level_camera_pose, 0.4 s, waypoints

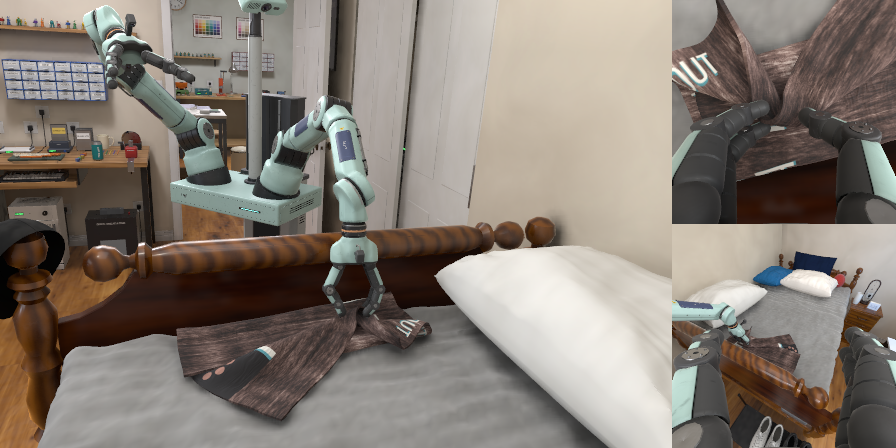R -428 76 1223, 63 39 -67, -73 0 -69, 152, tips 0 -92 177, 15 91 178, -15 91 178. L 73 585 1093, 5 98 -20, -98 1 -20, 37, tips 0 31 177, 15 -28 178, -15 -30 178. Camera 1526, 2 32 95, 100 -5 0
R393519556563539433427500431152t500500500i500500500m500500500 L518646523505598480402501480037t500500500i500500500m500500500

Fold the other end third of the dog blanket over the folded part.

R393519556563539432427500432152i500499500 L518639523505598480402501480045t500505500i500494500m500496500
